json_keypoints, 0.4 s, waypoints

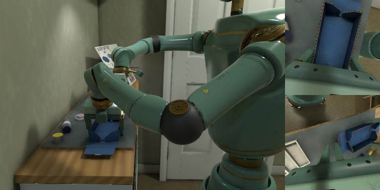R 508 -97 56, 2 42 -91, 3 91 42, 16. L 536 103 25, -1 -34 -94, -100 3 0, 95. Base. Camera 424 818 349, -1 -96 -26, -100 1 1
{"right": {"points": [506.1, -147.0, 164.7, 507.5, -113.2, 48.2, 508.5, -80.5, 63.2]}, "left": {"points": [537.3, 143.4, 137.6, 479.0, 104.2, 24.7, 593.5, 100.9, 24.8]}, "base": [0.0, 0.0, 0.000]}

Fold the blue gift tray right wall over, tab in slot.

{"right": {"points": [508.4, -135.5, 176.2, 509.6, -107.0, 57.2, 511.0, -63.5, 77.3]}, "left": {"points": [537.0, 142.7, 132.1, 481.6, 103.6, 19.2, 590.1, 100.4, 19.2]}, "base": [0.0, 0.2, 0.000]}
